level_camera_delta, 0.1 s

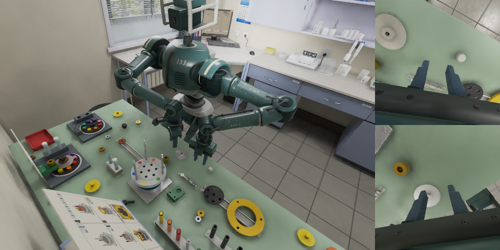R -26 672 677, 1 100 0, -34 0 94, 42. L 106 674 568, -1 100 -1, 87 0 -50, 35. Base. Camera 739, 4 63 77, 100 -7 0

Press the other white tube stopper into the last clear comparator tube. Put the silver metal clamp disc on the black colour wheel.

R500500500500500500500 L500500500500500500500 B495522522
